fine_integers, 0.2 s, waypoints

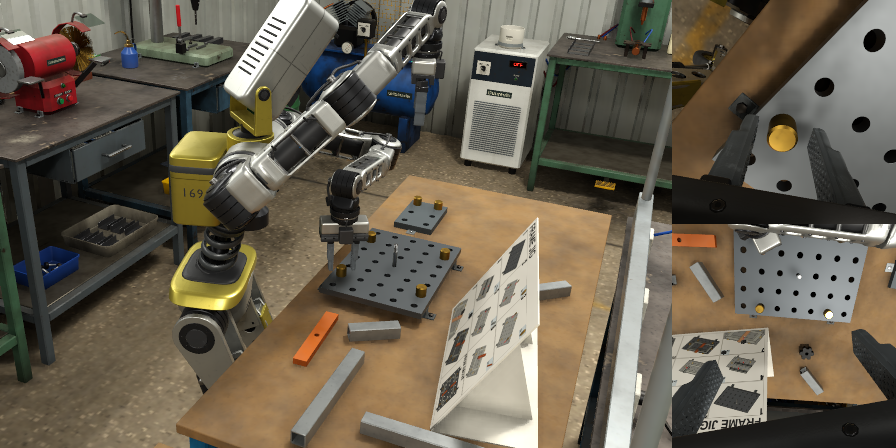R 401 43 448, 0 0 -100, 0 100 0, 110. L 253 27 62, 0 0 -100, 98 22 0, 43. Base. Camera 344 -1489 915, -6 90 -44, 99 9 4
40118,4342,44790,4,-31415,-13,11000,25344,2716,6230,19623,24514,-34,4316,0,0,0

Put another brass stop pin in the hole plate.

40106,4336,44801,3,-31416,-14,11000,26625,5022,8730,19627,24520,-17,4316,-23,1,-1
